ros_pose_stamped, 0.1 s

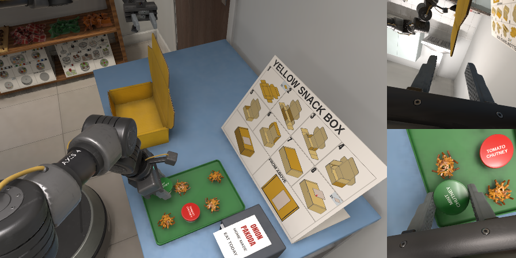R 572 -302 857, 36 0 -93, 0 -100 0, 50. L 651 175 1062, 1 -100 0, 100 1 -9, 45. Base. Camera 543 -664 1528, 20 61 -77, 95 -31 0
right_pose: {position: {x: 0.5724, y: -0.3021, z: 0.8566}, orientation: {x: -0.983, y: -0.002, z: -0.183, w: 0.001}}
right_gripper: {position: 0.0500}
left_pose: {position: {x: 0.6508, y: 0.1750, z: 1.0621}, orientation: {x: 0.475, y: 0.523, z: -0.521, w: 0.480}}
left_gripper: {position: 0.0451}
base: {forward: 0.0000, left: 0.0000, turn_left: 0.000}

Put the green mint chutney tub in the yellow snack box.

right_pose: {position: {x: 0.5726, y: -0.3017, z: 0.8630}, orientation: {x: -0.983, y: -0.002, z: -0.183, w: 0.001}}
right_gripper: {position: 0.0475}
left_pose: {position: {x: 0.6509, y: 0.1748, z: 1.0620}, orientation: {x: 0.475, y: 0.523, z: -0.521, w: 0.479}}
base: {forward: 0.0002, left: 0.0000, turn_left: 0.000}
